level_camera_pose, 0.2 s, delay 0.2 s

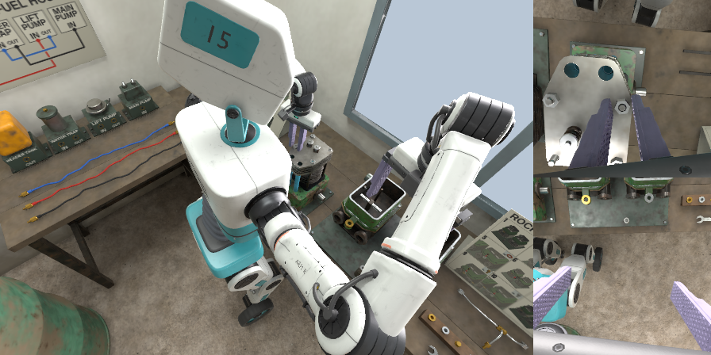R 270 500 263, 0 100 0, 49 0 -87, 128. L 112 747 686, 0 100 0, -79 0 61, 25. Base. Camera 1036, 0 81 58, 100 -1 0
R567625316500600500549500413128 L528687421500600500421500561025 B500500500

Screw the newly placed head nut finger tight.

L528687421500600500401500515000
